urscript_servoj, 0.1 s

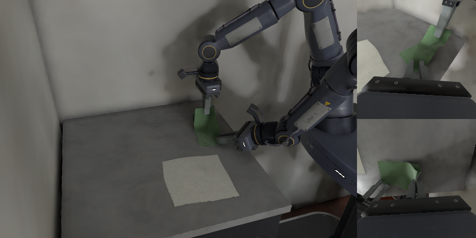R joints -32 41 -55 93 17 56 -21, 491 -271 944, 0 1 -100, -2 -100 -1, 4. L joints -29 57 2 113 -10 -38 -17, 477 -154 902, 57 -68 -47, -76 -64 0, 14. Torso joints 513. Camera 855 583 1506, -25 -80 -55, -96 29 1
servoj([-0.5616, 0.7236, -0.9583, 1.6224, 0.2923, 0.9841, -0.3672]) # right
rq_move(247) # right
servoj([-0.5144, 0.9930, 0.0296, 1.9790, -0.1701, -0.6625, -0.2965]) # left
rq_move(222) # left
set_torso([0.513])

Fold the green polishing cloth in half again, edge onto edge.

servoj([-0.6485, 0.7567, -1.0058, 1.6085, 0.2601, 1.0038, -0.2591]) # right
rq_move(255) # right
servoj([-0.5146, 0.9936, 0.0298, 1.9804, -0.1696, -0.6621, -0.2963]) # left
